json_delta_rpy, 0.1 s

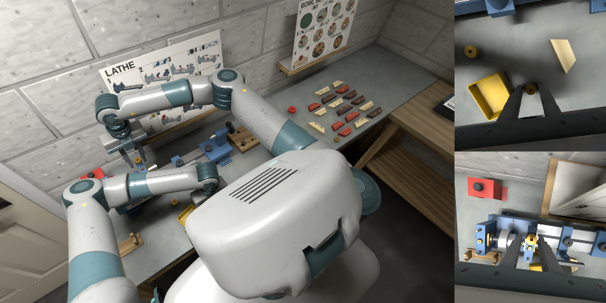R 618 81 197, 0 0 -100, 0 -100 0, 38. L 380 -80 21, 0 0 -100, 0 -100 0, 39. Base. Camera 49 83 926, 47 -34 -82, -57 -82 1

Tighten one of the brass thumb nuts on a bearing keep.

{"right": {"position": {"x": -0.1, "y": -0.7, "z": -0.1}, "rotation": {"roll": 0.2, "pitch": -0.4, "yaw": 10.3}}}
